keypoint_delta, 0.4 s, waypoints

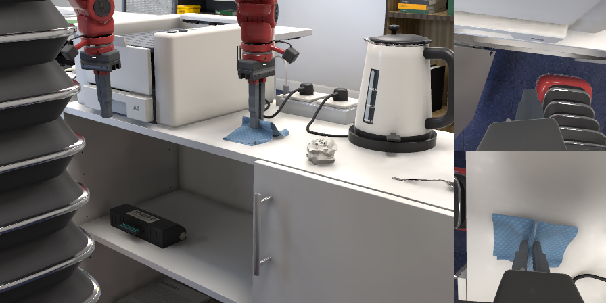R 63 347 1343, 0 100 0, 63 0 78, 7. L -268 332 1379, 5 100 7, 86 0 -51, 0. Camera 1180, 0 29 96, 100 0 0

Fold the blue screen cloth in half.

R499476497513501516508498509 L499500499502500501502500501
